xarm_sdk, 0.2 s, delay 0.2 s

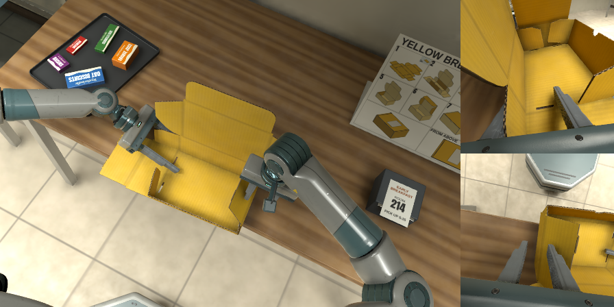R 550 -157 909, 0 7 -100, -4 100 7, 39. L 603 91 800, 3 -87 -49, -100 -2 -2, 66. Base. Camera 165 -174 1861, 43 12 -89, 43 -90 9
right.set_servo_cartesian([549.6, -156.9, 908.9, 175.7, 0.0, -178.0])
right.set_gripper_position(262)
left.set_servo_cartesian([603.2, 90.9, 799.6, -178.1, -60.7, -90.4])
left.set_gripper_position(435)
base.move(0.0, 0.0, 0.0)

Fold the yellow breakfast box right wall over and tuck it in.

right.set_servo_cartesian([555.0, -141.1, 896.6, 179.8, 0.0, -176.8])
right.set_gripper_position(266)
left.set_servo_cartesian([602.1, 91.3, 793.3, -176.8, -60.0, -91.7])
left.set_gripper_position(432)
base.move(-0.1, 0.0, 0.0)
